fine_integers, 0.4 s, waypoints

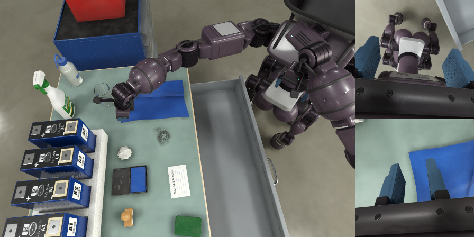R 973 -481 921, 16 -28 -95, -66 -75 11, 34. L 528 43 1069, 0 0 -100, 0 -100 0, 94. Camera 1166 64 1763, -35 -35 -87, -64 76 -5
97312,-48144,92115,27318,-10022,3644,3432,52814,4263,106900,31414,11,2,9400

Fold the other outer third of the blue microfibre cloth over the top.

97303,-48732,86600,27390,-9865,3674,3432,52814,4246,106901,31416,7,2,9400
